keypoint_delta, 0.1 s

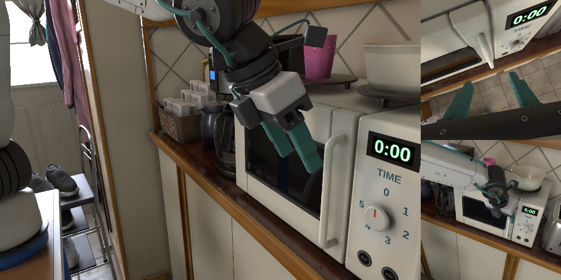R 112 160 407, 45 89 10, 30 -4 -95, 61. Camera 342, -2 31 95, 100 5 0

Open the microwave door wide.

R528518506513492505503498502
